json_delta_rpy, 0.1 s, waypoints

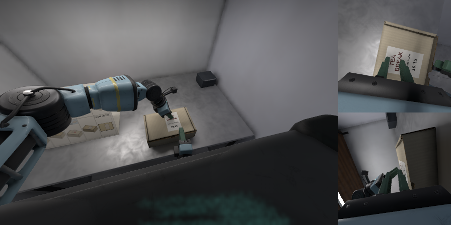R 366 -136 119, 98 -17 -10, -10 0 -99, 18. L 488 -113 107, 0 -41 -91, -100 0 0, 28. Base. Head -14 52. Camera 128 -17 601, 60 -15 -79, -24 -97 0

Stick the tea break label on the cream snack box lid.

{"right": {"position": {"x": -7.8, "y": -64.4, "z": 12.5}, "rotation": {"roll": 0.2, "pitch": 0.2, "yaw": -0.1}}, "left": {"position": {"x": -44.9, "y": -1.1, "z": 4.4}, "rotation": {"roll": 0.1, "pitch": 0.2, "yaw": -0.2}}, "base": {"forward": 0.0, "left": 0.1, "turn_left": 0.0}, "head": {"pan": 0.1, "tilt": 0.0}}
